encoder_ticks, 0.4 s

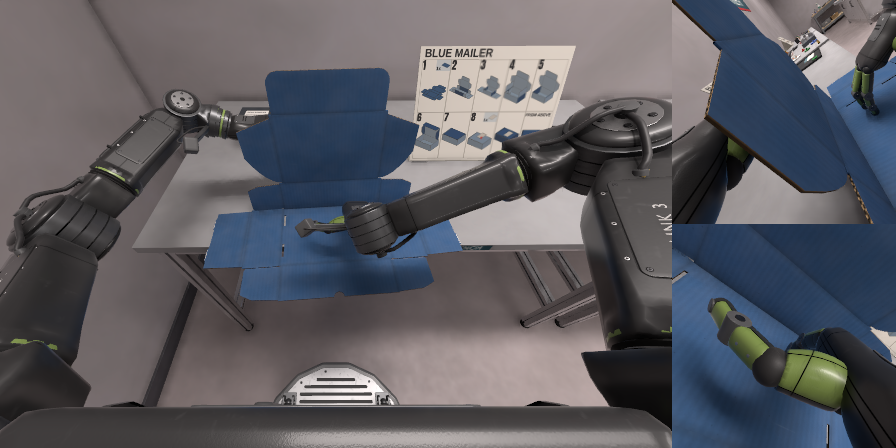R joints 98 22 -116 122 -138 78 -67, 434 -34 834, 7 1 -100, 100 1 7, 32, tips 109 47 61, 21 94 125, 5 92 125, -13 95 122, -28 95 107. L joints 70 34 -58 58 125 -71 -71, 594 127 933, 6 -46 -88, -12 88 -47, 27, tips 50 -106 74, 26 -143 97, 5 -153 102, -18 -145 97, -40 -123 85. Torso joints 350. Base. Head 0 52. Camera 97 1 1311, 61 0 -79, 0 -100 0
3162,2294,726,3434,477,2934,1281,32,109,47,61,21,94,125,5,92,125,-13,95,122,-28,95,107,2850,2432,1385,2706,3471,1239,1238,27,50,-106,74,26,-143,97,5,-153,102,-18,-145,97,-40,-123,85,350,0,0,2048,2047,2640

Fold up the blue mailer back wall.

3131,2285,690,3464,356,2981,1349,28,111,51,52,21,95,125,4,93,126,-13,95,122,-28,95,107,2850,2432,1386,2705,3471,1238,1236,29,52,-105,74,26,-143,97,5,-154,102,-18,-145,97,-40,-123,84,349,0,0,2048,2048,2640
